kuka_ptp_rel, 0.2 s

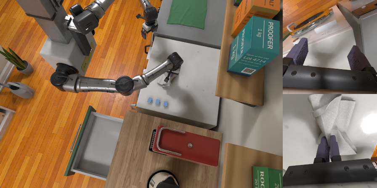R joints 91 -3 -82 44 86 -96 -42, 656 34 940, 0 1 -100, -100 3 0, 7. L joints 119 60 -113 118 104 -86 19, 445 298 972, 0 0 -100, 57 82 0, 94. Torso joints 368. Base. Camera 598 -535 2036, -8 32 -94, 97 24 0

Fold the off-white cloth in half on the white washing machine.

R: PTP_REL {A1 0.92, A2 -0.73, A3 0.52, A4 -1.67, A5 0.09, A6 -0.82, A7 2.12}
R: GRIP(6.2)
